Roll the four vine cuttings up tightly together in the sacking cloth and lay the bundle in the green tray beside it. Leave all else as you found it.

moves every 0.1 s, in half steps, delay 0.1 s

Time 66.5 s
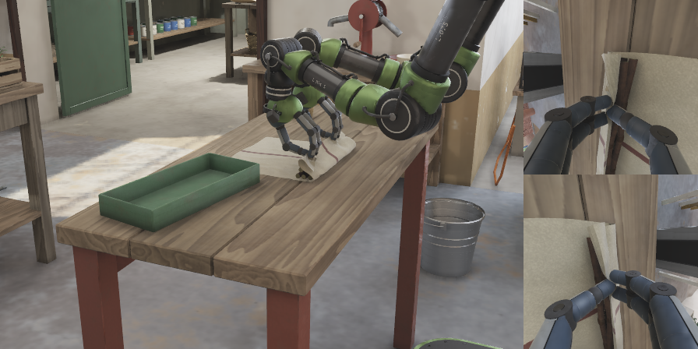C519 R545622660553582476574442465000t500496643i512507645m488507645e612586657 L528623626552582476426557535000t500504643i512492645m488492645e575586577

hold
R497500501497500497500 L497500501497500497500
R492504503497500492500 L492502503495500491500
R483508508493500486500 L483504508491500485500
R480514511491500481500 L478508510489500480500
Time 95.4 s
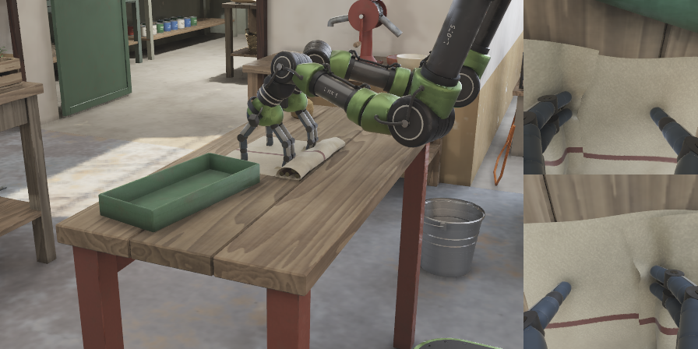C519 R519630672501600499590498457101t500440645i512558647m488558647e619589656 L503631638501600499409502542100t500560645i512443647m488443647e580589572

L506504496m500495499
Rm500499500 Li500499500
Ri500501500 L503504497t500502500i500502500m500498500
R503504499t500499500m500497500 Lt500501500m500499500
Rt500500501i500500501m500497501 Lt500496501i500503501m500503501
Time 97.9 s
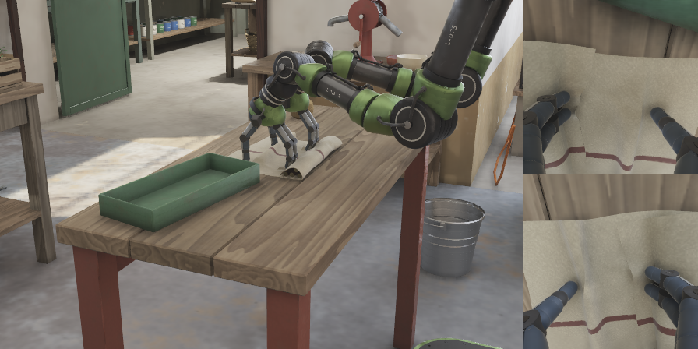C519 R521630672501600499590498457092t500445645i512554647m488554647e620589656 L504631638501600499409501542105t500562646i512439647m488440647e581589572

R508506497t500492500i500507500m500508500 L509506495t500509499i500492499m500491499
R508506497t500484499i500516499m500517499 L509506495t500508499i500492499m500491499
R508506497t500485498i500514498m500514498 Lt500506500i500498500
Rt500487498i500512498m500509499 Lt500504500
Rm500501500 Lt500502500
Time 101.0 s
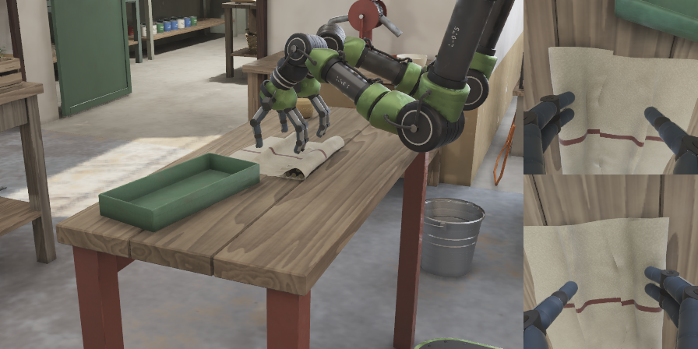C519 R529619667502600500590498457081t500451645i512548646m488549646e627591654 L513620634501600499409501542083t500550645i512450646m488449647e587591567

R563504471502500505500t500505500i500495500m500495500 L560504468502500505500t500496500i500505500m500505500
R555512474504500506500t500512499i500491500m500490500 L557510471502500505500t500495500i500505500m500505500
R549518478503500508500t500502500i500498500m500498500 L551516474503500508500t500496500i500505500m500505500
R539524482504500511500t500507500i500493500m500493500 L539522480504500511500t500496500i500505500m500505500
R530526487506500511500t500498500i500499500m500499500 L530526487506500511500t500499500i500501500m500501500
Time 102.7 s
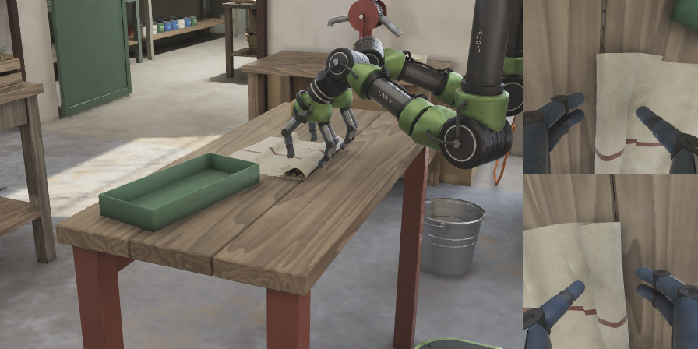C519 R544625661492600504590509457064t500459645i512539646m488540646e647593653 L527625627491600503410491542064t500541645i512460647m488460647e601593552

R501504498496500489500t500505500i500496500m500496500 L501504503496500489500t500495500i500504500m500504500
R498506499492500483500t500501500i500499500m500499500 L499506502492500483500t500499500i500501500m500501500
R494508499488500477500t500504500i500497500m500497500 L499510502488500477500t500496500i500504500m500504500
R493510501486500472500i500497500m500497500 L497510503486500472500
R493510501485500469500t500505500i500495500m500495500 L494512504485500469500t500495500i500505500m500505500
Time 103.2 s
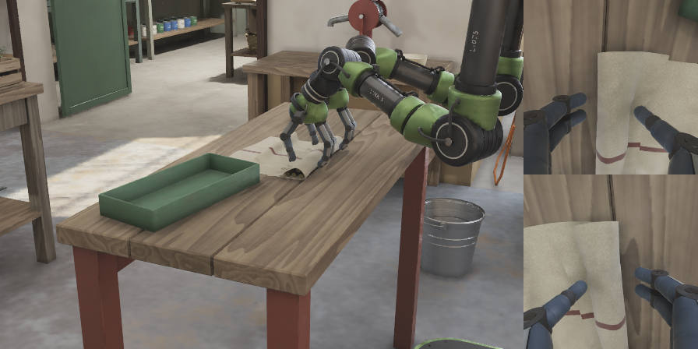C519 R543626661504600499590496457056t500464645i512536646m488536646e640593653 L527627627503600498409504542055t500536646i512464647m488464647e597593558

R492508503484500467500t500505500i500495500m500495500 L492508503484500467500t500495500i500505500m500505500
R492506503484500467500t500505500i500495500m500495500 L492506503484502467500t500495500i500505500m500505500
R489502504484500467500t500504500i500495500m500495500 L489500504484500467500t500496500i500505500m500505500
R489498506485500469500t500502500i500498500m500498500 L489498506485500469500i500502500m500502500
R484494506486500472500t500506499i500496499m500496499 L486494507486500472500t500494499i500504499m500504499
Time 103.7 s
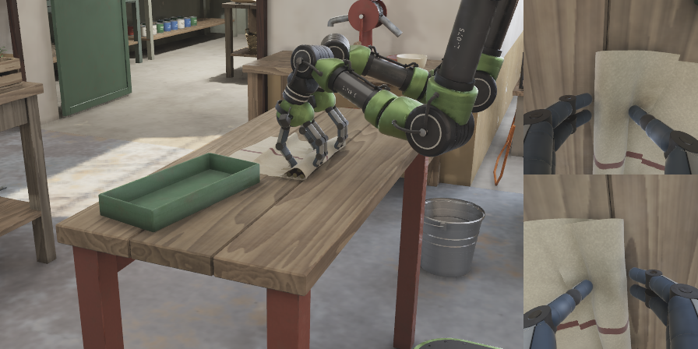C519 R542628661527596488586471459043t500469645i512530646m488530646e625591654 L526629628526596487413529541043t500530646i512470647m488470647e586591568

R483492508488500477500t500501500i500499500m500499500 L484492506489500475500t500499500i500501500m500501500
R482492507t500503500i500497500m500497500 L483492508t500496499i500504499m500504499
R483494508t500500501 L482492507t500500501i500502500m500502500
R484496506t500502500i500499500m500499500 L484494506t500497500
R486496507t500500501i500499500m500499500 L487496505499500502500t500501501
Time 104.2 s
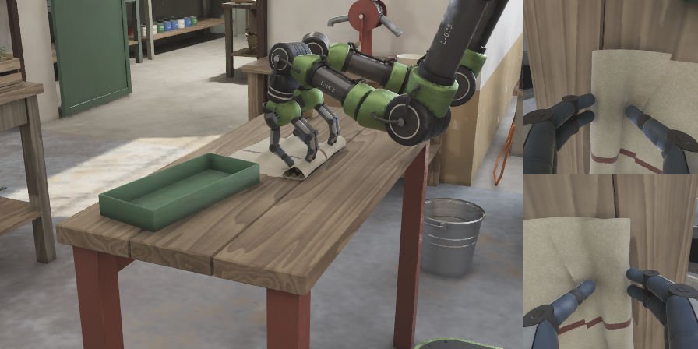C519 R538626663537592483583460461038t500473645i512527646m488527646e616588656 L522627629537591483417541539036t500527646i512473646m488473646e578588574

R489498506t500501500 L489496506501500503500t500501500
R491498505501500503500t500499500 L491496505
hold
L499498502
hold
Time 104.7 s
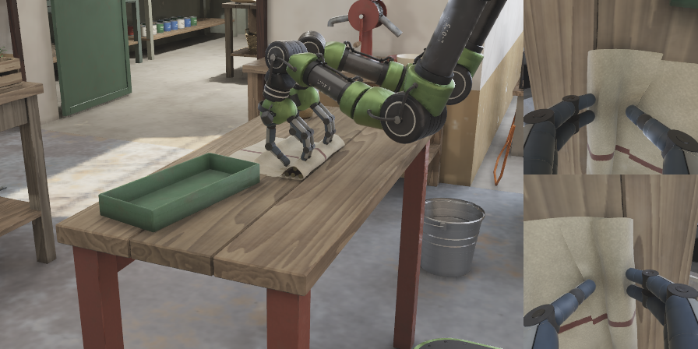C519 R536626664536592484583461461037t500472646i512527646m488527646e614587656 L520627630536592483417540539037t500527646i512473646m488473646e577587575

hold
Rt500501500
hold
hold
hold
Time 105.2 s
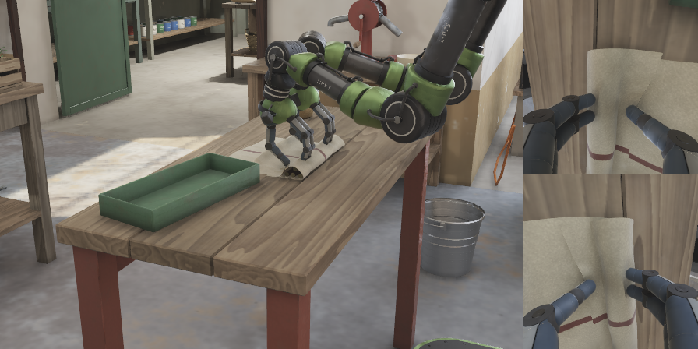C519 R536626664536592484583461461037t500473646i512527646m488527646e615587656 L520627630536592483417540539037t500527646i512473646m488473646e577587575

R504496500502500505500 L503496497503500508500
R505492498506500511500t500496500i500503500m500503500 L506494496505500513500t500504500i500497501m500497501
R511488496511500520500 L511490494509500519500
R514486493513500525500 L514486493513500525500t500503500i500497500m500497500
R517488492515500531500 L517486492515500531500
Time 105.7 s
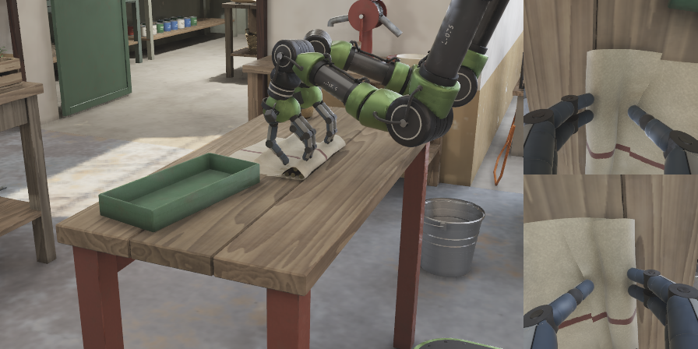C519 R537625664527595488586470459043t500469646i512529646m488529646e620589655 L521626630527595487414530540043t500531646i512471647m488471647e582589571

R519488491517500536500t500497500i500503500m500503500 L519488491517500536500t500503500i500497500m500497500
R522490490519500537500 L522488490518500539500
R523490488518500539500 L525490489518500539500t500502500m500498500
R523492488518500539500 L527492488518500539500
R525496489518500539500t500498500i500502500m500502500 L527494488518500539500t500502500i500498500m500498500
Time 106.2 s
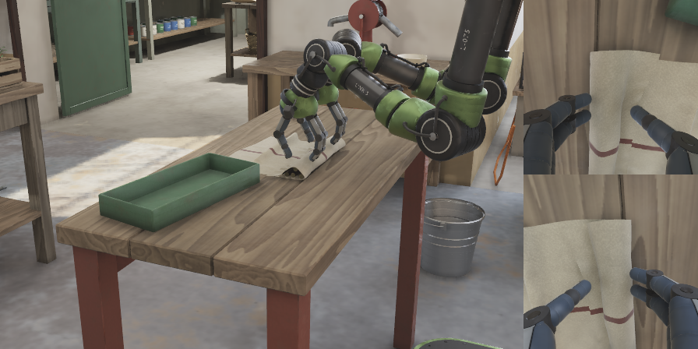C519 R541623662499600501590502457048t500467646i512532646m488532646e638593653 L525624628498600500409498542048t500533646i512468647m488468647e595593559

R525500489520500539500 L525498487520500539500
R525504489520500539500 L523502488520500539500
R525506489519500537500 L523508488519500537500
R523508488516500533500 L520510489516502533500
R519510491512500527500 L517512490514502528500
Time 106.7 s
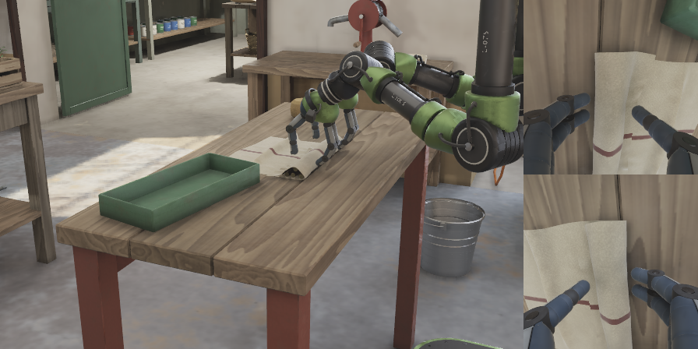C519 R544624660475596512587528459051t500465645i512533646m488533646e657593653 L529624626475596511413472541051t500535646i512466647m488467647e608593544

R514510493510500522500 L514510493510502522500
R509508495507500514500 L511508496507500514500
hold
L503502499
hold
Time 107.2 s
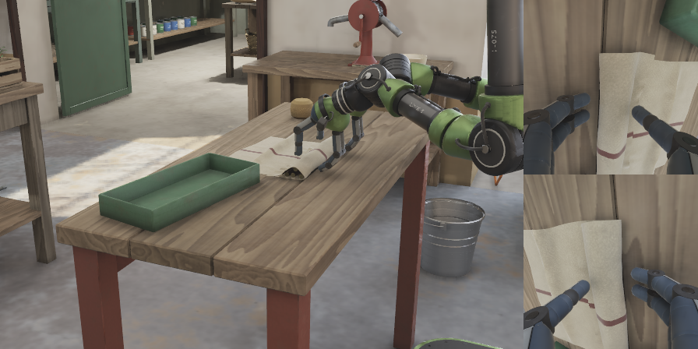C519 R546626659466593517583538460051t500465645i512533646m488533646e664592655 L530626626465592516416462539051t500535646i512466647m488467647e611592538

hold
R505498498499498502500 L503498499
R508498497501498503500 L506498496501500503500
R511498496503500503500 L511498496
R513498495502500505500 L513500495502500505500i500501500m500501500
R513498495502500505500t500504499i500498500m500498500 L513500495504500506500t500496499i500503499m500503499
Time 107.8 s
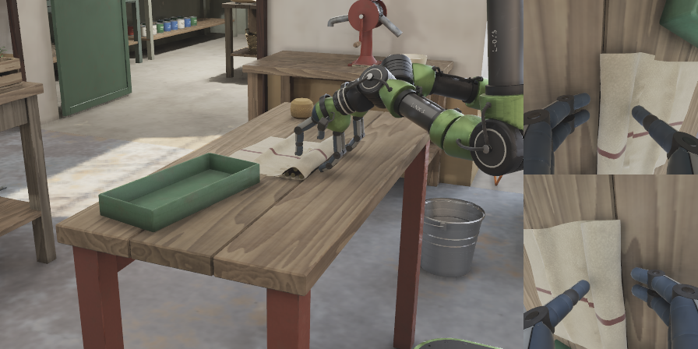C519 R547625659464592517583540461051t500465645i512533646m488533646e666592655 L531626625464592516417460539051t500535646i512466647m488467647e612591536

R513500495502500505500t500502500i500499500 L511500494504500506500t500498500i500502500m500502500
R509500495t500503500i500498500m500498500 L508500497t500497500i500503500m500503500
R506500496t500502500i500497500m500497500 L504502500t500497500i500503500m500503500
R503504497t500502500i500498500m500498500 L502504501500500500500i500502500m500502500
R500506500t500504500i500497500m500497500 L500508500t500496499i500503499m500503499
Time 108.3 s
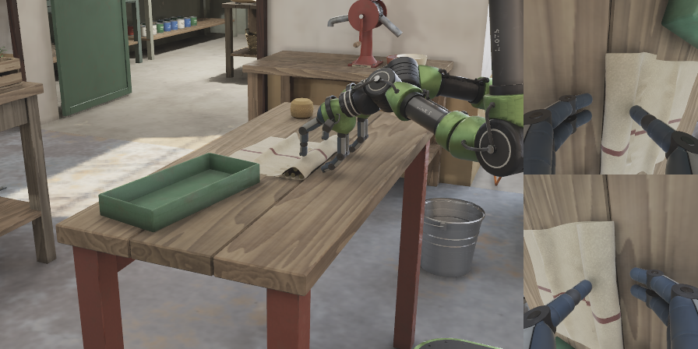C519 R548626658462591518582542461045t500469645i512531646m488531646e668591656 L532626625461591518418458538044t500531645i512470647m488470646e612591534

R497508501t500501500i500500501m500500501 L496508500499500502500t500499500i500501500m500501500
R494506504503500503500t500503500i500497500m500497500 L493506501500500504500t500497500i500503500m500503500
R491506505504500506500t500503500i500497500m500497500 L492504503502500505500t500498501
R491504505503500508500t500502500i500498500m500498500 L493504506504500506500t500499500i500501500m500501500
R491504505t500504499i500497499m500497499 L493504506504500506500t500496500i500503500m500503500
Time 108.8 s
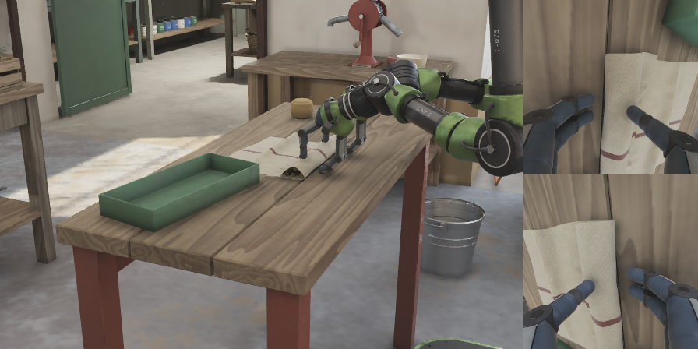C519 R547627659460590519581544462038t500472645i512528647m488528647e668591656 L531627625460590518419456538038t500528645i512473646m488473646e612591534

R491502505502500505500t500500501i500499500m500499500 L492504503t500496499
Rt500503499i500497499m500497499 L492502503501500503500
R497502503503500503500t500504500i500497500 L495504502501500503500t500496500i500503500m500502500
Rt500504499m500497500 Lt500496500m500502500
Rt500504499i500498500m500498500 Lm500502500
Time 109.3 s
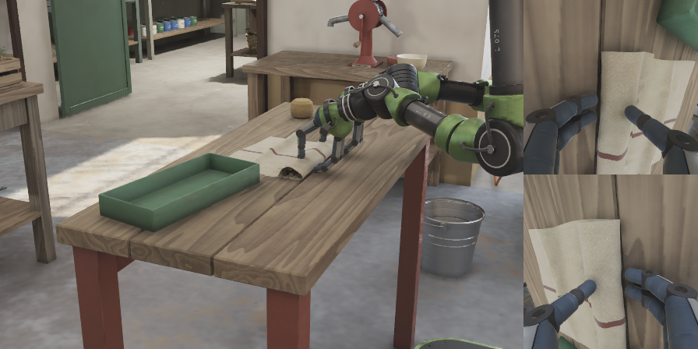C519 R545627660457588520580547462033t500474645i512525646m488525646e668591656 L529627626457588520420452537032t500525645i512476646m488476646e612591534

Ri500498500m500498500 Lt500496500i500502500m500502500
Rm500498500 Lt500500501i500499501m500500501
Rt500503500
Ri500499500 Li500499500m500499500
Rm500499500
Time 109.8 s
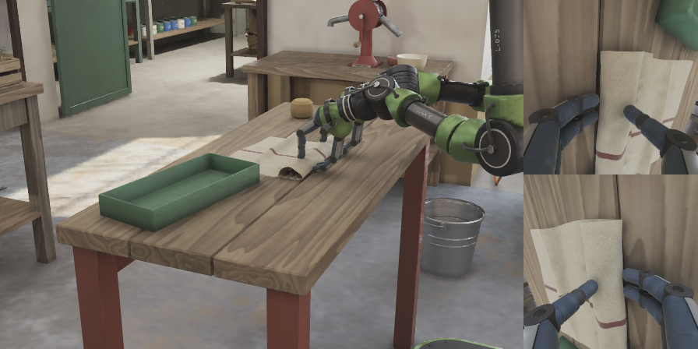C519 R545627660457588521579548463030t500475645i512523646m488522646e668591656 L529627626456588520421452537031t500525646i512477647m488477647e612591534

R500502500t500504500i500499500
Rt500500501i500501501m500501501 L498504499
R497504501m500502501 L496504500
R497506503499500497500 L495504502497500497500
R494506504498500495500 L492502503496500494500
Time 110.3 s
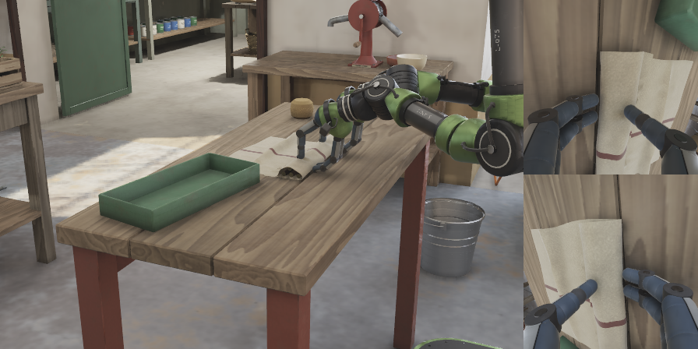C519 R545627660457588521579548463032t500474646i512523647m488523647e668591656 L529627626457588520421452538031t500525646i512477646m488477646e612591535

R492504503494500489500t500503499i500498499m500498499 L489502504495500487500t500497500i500501500m500501500
R491500505491500481500t500505499i500496499m500496499 L488500503491500481500t500495498i500503499m500503499
R489498506487500475500 L487498505487500475500
R489498506485500469500 L489496504484500471500t500496499i500503499m500503499
R489496504485500469500t500504499 L491496505483500469500i500502500m500502500
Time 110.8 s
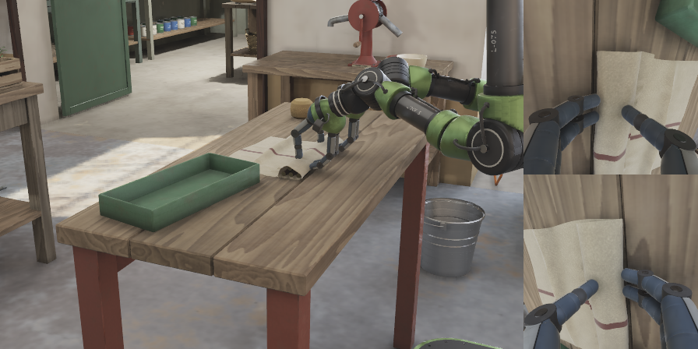C519 R543626661470594514585533460028t500476645i512521646m488522646e661593654 L527626627469594514415466540024t500521644i512479646m488480646e609592541

R491496505485500469500 L491496505484500467500
R491498505485500469500 L491498505484500467500
R489498504483500469500 L491500505485502469500i500502500m500501500
R489498504486500468500 L491500505485502469500t500498500
R487500505485498469500 L491502505485500469500
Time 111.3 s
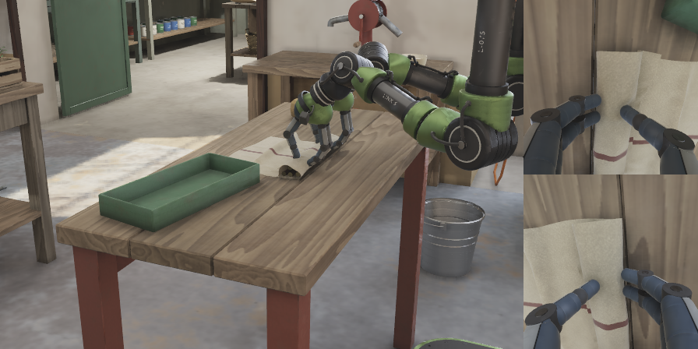C519 R542626661488599506589513457026t500478644i512521646m488522646e647593653 L526626628488599505410487542023t500520644i512480646m488480646e601593553

R487500505485498469500 L489502504485500469500
R486502507485500469500 L487502505485500469500m500501500
R486504507486500472500 L487504505486500472500
R489504506487500475500i500497499m500497499 L487504505487500475500
R489504506490500478500 L489504504488500477500t500501501i500501500m500501500
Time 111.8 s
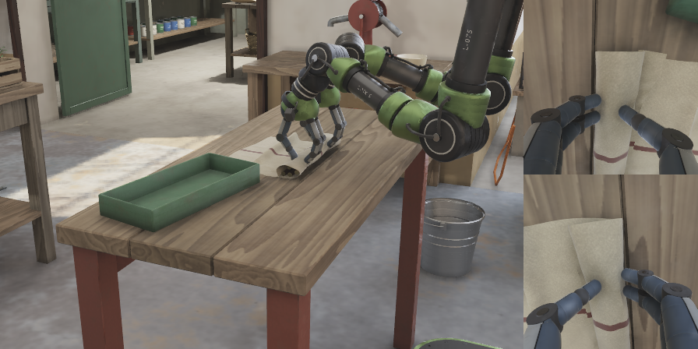C519 R539625662508600496590491457025t500480644i512522646m488522646e633592653 L523626629508600496410509542021t500518644i512480646m488480646e592592563

R491502505491500481500 L490504502491500481500m500501500
R494502504493500486500 L493504501493500486500t500502501i500501500m500501500
Lm500501500
Lm500501500
L501500498
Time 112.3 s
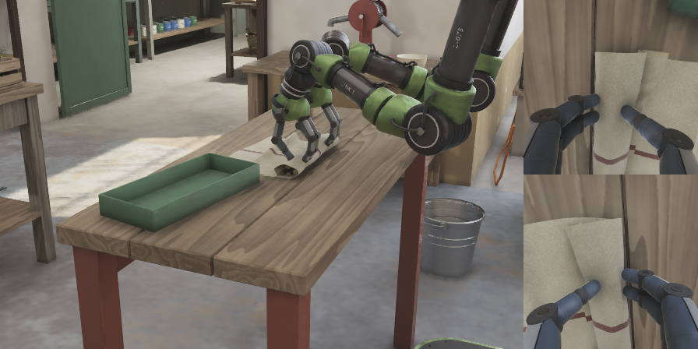C519 R538626663517598492589481458026t500479644i512522646m488522646e627591654 L522626629517598492411519542025t500521645i512479647m488479646e587591567

hold
hold
hold
L505500498502500505500i500501500
L508500497506500511500t500502500i500499500m500499500
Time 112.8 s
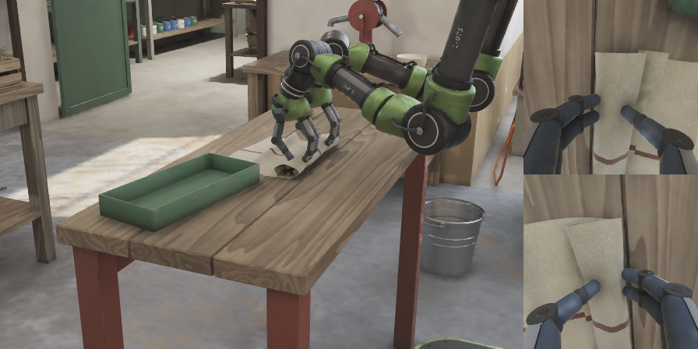C519 R538625663517598492589481458026t500479644i512522646m488522646e627591654 L522626629517598492411519542025t500521645i512479647m488479646e587591567

L513502495510500522500t500507501i500495500m500495500
L516506494514500528500t500508501i500493500m500493500
L514508493518500534500t500507500
L511510494519500537500t500503500i500497500
L508510497518500539500
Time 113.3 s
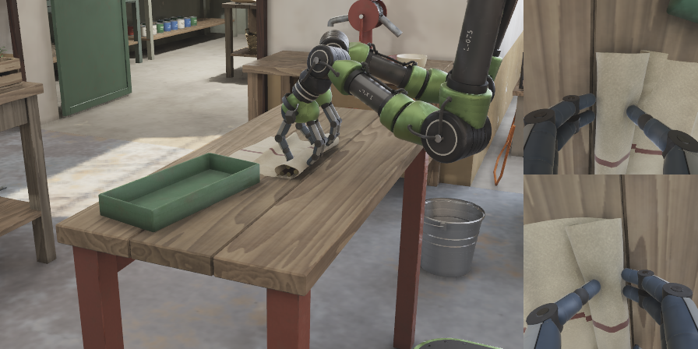C519 R538625663517598492589481458025t500479644i512521646m488522646e627591654 L524627628497600501409497542040t500529645i512472647m488472647e597593558

L507508499517502536500t500499500i500501500m500501500
L504506500515502531500t500496499i500503499m500503499
Ri500497500 L502504501512500523500t500499500i500501500m500501500
R503500499503500503500t500500501i500498500m500498500 L500502500507500514500t500497499i500503499m500502499
R508500497505500509500t500496501i500503500m500502500 Lt500496500i500503500m500503500
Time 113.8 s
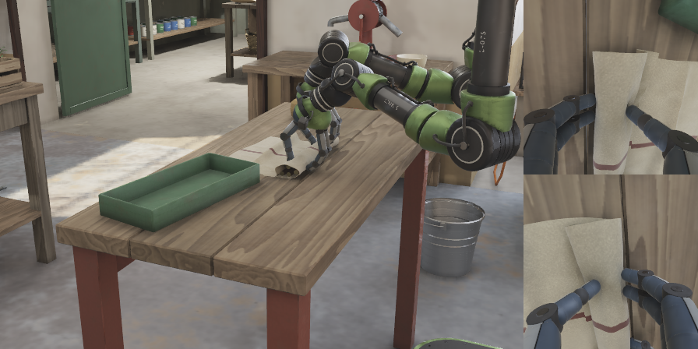C519 R538625663517598492589481458026t500479645i512521646m488522646e627591654 L524628629478597510412476541037t500527645i512474646m488474646e604593549

R513502495510500517500t500493501i500506500m500505500 L500500500
R517504492512500527500t500493500i500506500m500506500 Lt500497500i500503500
R517506492516500533500 Lm500502500
R514508493518500539500t500497500i500503500m500504500
R511510494520500539500
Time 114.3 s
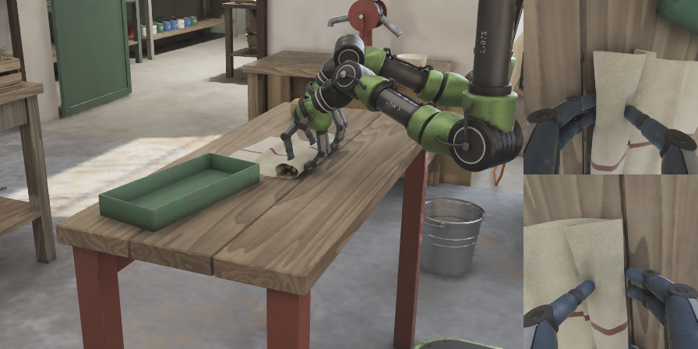C519 R540627662499600501590501457040t500471645i512528646m488528646e640593653 L524628629477597510413474541030t500524645i512477646m488477646e605593548

R508510497518500539500i500500501m500501500
R503508497516498533500t500504500i500497500m500497500
R500504500513498525500t500502500i500498500m500497500 Lm500500501
Rt500503499i500498499m500498500 Lt500501500
R500502500503500508500t500504499i500496499m500497500
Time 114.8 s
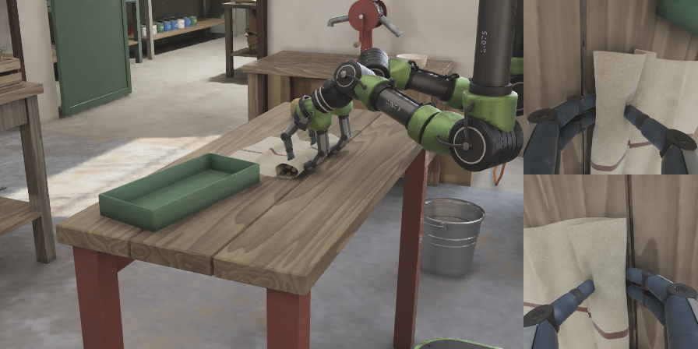C519 R540628662478597511588525459037t500473645i512526646m488527646e653593653 L524628629477597510413474541030t500524645i512477646m488477647e605593548

Rt500500501i500499500m500500501
Rt500499501i500500501
hold
Ri500501500
Rt500501500i500499500m500498500
R500496500499500497500t500504499i500497499m500496499 L500498500499500497500i500500501
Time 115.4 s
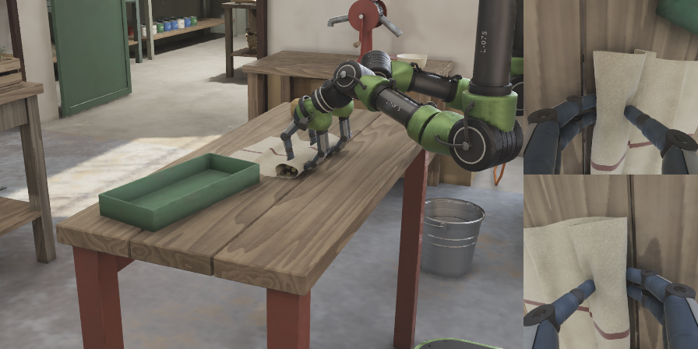C519 R540629662477597511587526459036t500473646i512526647m488526647e653593653 L524628629477597510413474541031t500525645i512477646m488477647e605593548

R497494501497500492500t500505499i500496499m500496499 L499496502496500494500t500498500i500502500m500502499
R495492502493500486500t500505499i500496499m500496499 L497494503494500489500i500501500m500503499
R491490505490500483500i500496499 L495494502493500482500t500496499i500503499m500505499
R489492506490500478500t500503500m500497500 L489494504490500478500
R487494505487500475500i500497500 L487496505488500473500t500498500m500502500
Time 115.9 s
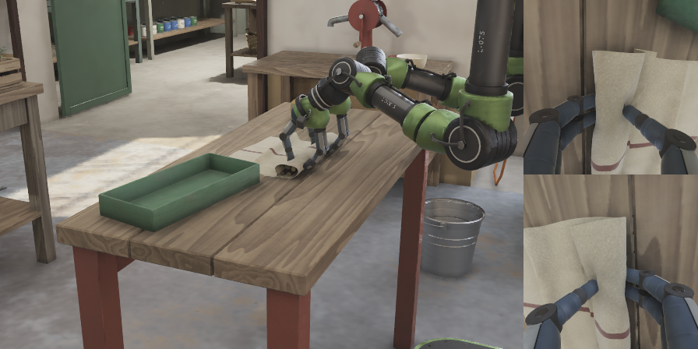C519 R539628663484598508589518458027t500478645i512522646m488522646e647593653 L523628629484598507411482542026t500523645i512479646m488480646e601593553

R484496506486500472500t500501500i500499500m500499500 L486496507486500472500t500500501i500501500m500501500
R484496506486500472500t500498500i500501500m500502500 L486496507484500471500t500502500i500498500m500498500
R483496508486500472500t500496500i500503500m500504500 L483498508486500472500t500503500i500496500m500496500
R483498508487500470500 L485498509487500470500t500503500m500495500
R484498506487500470500 L485498509487500470500
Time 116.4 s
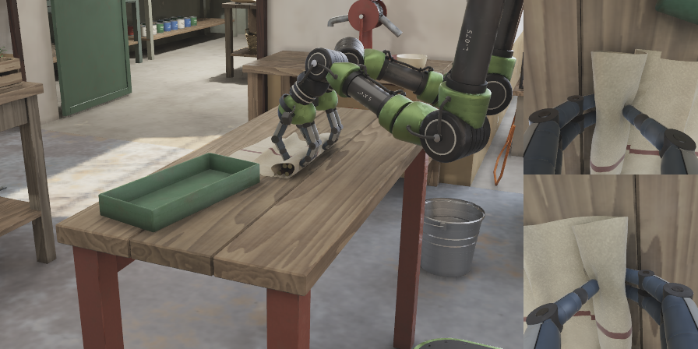C519 R536627664504600499590496457030t500476645i512523646m488523646e632592653 L520628630503600498410504542030t500524645i512477646m488478646e591592564

R486498507487500470500 L486498507485500469500
R489500506484500471500 L486498507484500471500
R489500506486500472500 L487498505486500472500
R489500506487500475500 L489498506489500475500
R489498506490500478500 L489498506490500478500
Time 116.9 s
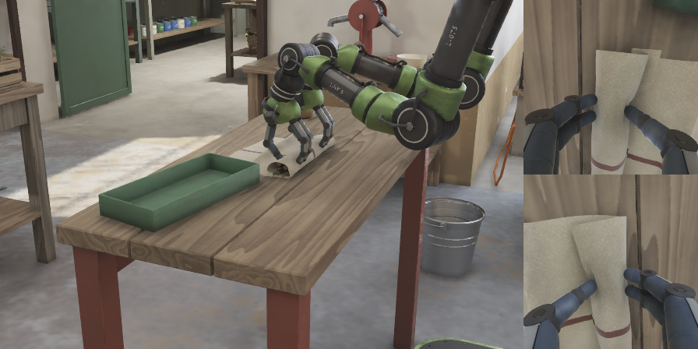C519 R534627665524596489587473458033t500474645i512524646m488525646e618588656 L518628632524596488413527541033t500526645i512475646m488475646e580589573

R488496508492500483500 L487498505492500483500
R488496508493500486500t500498500i500502500m500502500 L487496505493500486500
R488494508494500489500 L487494505494500489500
R487496505495500491500m500501500 L487494505495500491500t500502500i500499500m500499500
R489496504497500492500 L489494506497500492500
